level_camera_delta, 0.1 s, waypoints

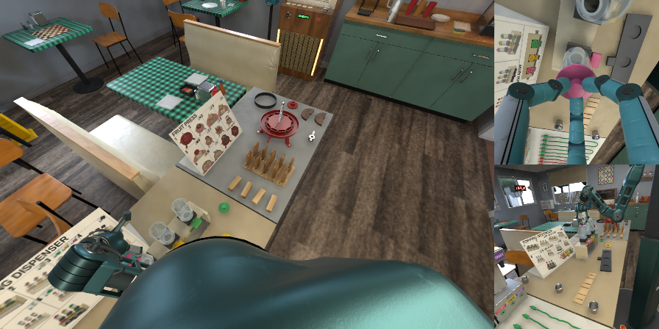R -359 627 96, 0 100 -1, 68 -1 -73, 16, tips 0 -17 151, 14 8 151, -14 8 151. Base. Head -25 55. Camera 923, 0 82 57, 100 0 0

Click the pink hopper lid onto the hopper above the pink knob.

R499503500501499501486t500501499i498499499m502499499 E499500
